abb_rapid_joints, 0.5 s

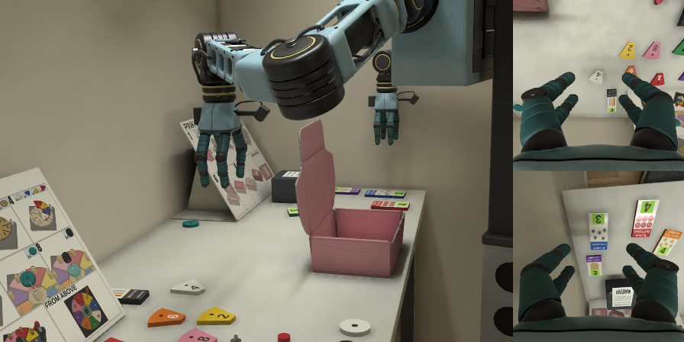R joints -23 70 15 96 71 -83 -101, 365 -518 975, 0 0 -100, -20 98 0, 76, tips 19 -46 131, 19 46 131, -19 45 131, -19 -46 131. L joints -4 66 -3 129 66 -99 -39, 350 325 1031, 0 0 -100, -25 97 0, 63, tips 19 40 131, 19 -40 131, -19 -40 131, -19 40 131. Torso joints 841. Base. Camera -316 1237 1263, 53 -82 -20, -84 -54 -4
T_ROB_R: MoveAbsJ [-23.0,70.4,15.1,96.5,71.1,-83.3,-100.6], vmax, fine, tool0;
T_ROB_R: g_MoveTo 75.5;
T_ROB_R: Set_thumb [18.7,-45.9,131.1];
T_ROB_R: Set_index [18.6,45.8,131.2];
T_ROB_R: Set_middle [-18.6,45.5,131.0];
T_ROB_R: Set_ring [-18.6,-45.7,131.0];
T_ROB_L: MoveAbsJ [-4.1,66.2,-3.4,128.9,66.4,-98.8,-38.6], vmax, fine, tool0;
T_ROB_L: g_MoveTo 63.1;
T_ROB_L: Set_thumb [18.6,39.6,131.2];
T_ROB_L: Set_index [18.6,-39.7,131.2];
T_ROB_L: Set_middle [-18.6,-39.6,131.4];
T_ROB_L: Set_ring [-18.6,39.8,130.9];
Set_torso [841.2];
Set_base [0.0,0.0,0.0];

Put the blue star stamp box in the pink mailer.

T_ROB_R: MoveAbsJ [-22.3,70.4,13.8,96.0,70.8,-82.6,-100.7], vmax, fine, tool0;
T_ROB_R: g_MoveTo 75.9;
T_ROB_R: Set_thumb [18.7,-46.1,131.1];
T_ROB_R: Set_index [18.6,46.4,131.2];
T_ROB_R: Set_middle [-18.6,45.8,131.0];
T_ROB_R: Set_ring [-18.6,-46.0,131.0];
T_ROB_L: MoveAbsJ [-4.5,66.0,-3.8,128.7,65.8,-98.2,-38.8], vmax, fine, tool0;
T_ROB_L: g_MoveTo 63.8;
T_ROB_L: Set_thumb [18.6,39.4,131.2];
T_ROB_L: Set_middle [-18.6,-39.8,131.4];
Set_torso [810.5];
Set_base [-0.1,0.0,0.0];
